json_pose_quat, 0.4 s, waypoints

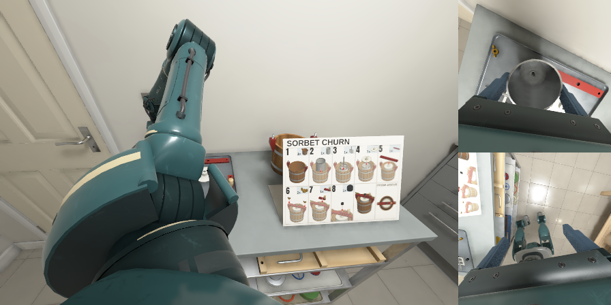R 337 -104 376, 0 0 -100, 0 -100 0, 110. L 104 742 145, 4 20 -98, 98 -20 0, 95. Base. Head 62 35. Camera 71 79 512, 39 73 -57, 88 -47 0
{"right": {"position": [0.337, -0.104, 0.376], "rotation": [0.001, -1.000, 0.000, 0.000], "gripper": 0.110}, "left": {"position": [0.104, 0.742, 0.145], "rotation": [0.065, -0.770, -0.630, -0.080], "gripper": 0.095}, "base": [0.000, 0.000, 0.000], "head": [1.084, 0.602]}

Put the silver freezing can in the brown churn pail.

{"left": {"position": [0.104, 0.742, 0.179], "rotation": [0.065, -0.769, -0.630, -0.081], "gripper": 0.085}}
